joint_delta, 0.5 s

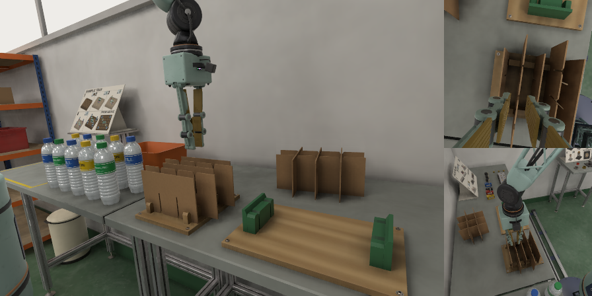R joints 36 25 123 0 32 54, 516 -351 200, -1 0 -100, -100 -1 1, 28. Torso joints 167. Camera -53 -844 325, 80 56 -20, 56 -83 -7

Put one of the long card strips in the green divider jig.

R500510508500480500498
